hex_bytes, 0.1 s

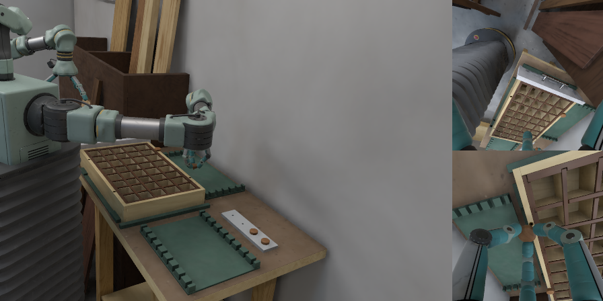R -56 585 1322, 0 100 0, -98 0 19, 22, tips 0 -19 146, 15 9 146, -18 10 146. L -614 450 1577, 0 100 0, 0 0 100, 142, tips 0 109 127, 95 -55 129, -95 -55 129. Base. Camera 715, 4 37 93, 99 -11 0

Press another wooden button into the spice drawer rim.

7F481683E800800800F39800800800800800800800800800800800800800800800000800800800800800800800800800800800800
